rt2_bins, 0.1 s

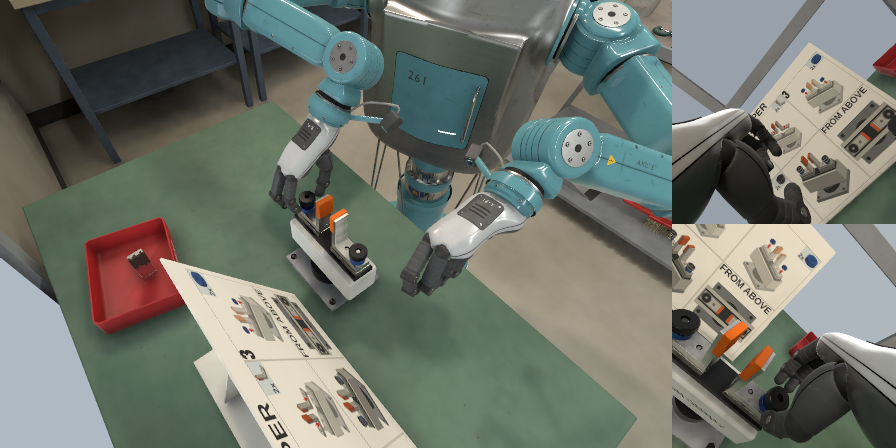R 542 -64 142, 0 0 -100, 94 -34 0, 35, tips 15 22 124, 21 71 125, 4 72 125. L 627 174 193, 42 -5 -90, -84 34 -41, 24, tips 17 -20 107, 16 -74 108, 6 -44 75. Base. Camera 885 196 622, -53 -31 -79, -52 86 1

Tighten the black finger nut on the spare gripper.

0 132 129 128 128 128 128 163 128 128 128 128 128 128 128 128 128 128 128 128 128 128 128 191 128 128 128 128 128 128 128 128 128 128 128 128
